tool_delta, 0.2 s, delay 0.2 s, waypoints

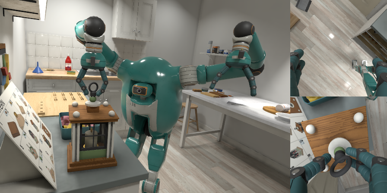R -183 174 728, 1 100 -1, 98 -1 19, 27, tips 0 -23 145, 12 21 146, -12 22 146. L 351 113 745, -12 95 -27, -92 0 39, 126, tips 0 75 145, 12 -74 147, -12 -74 147. Base. Camera 451, 2 23 97, 100 -10 0

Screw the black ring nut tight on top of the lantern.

R499500500500500404502t500499500i500500500m500501500 L500500500500499500500 B500500500
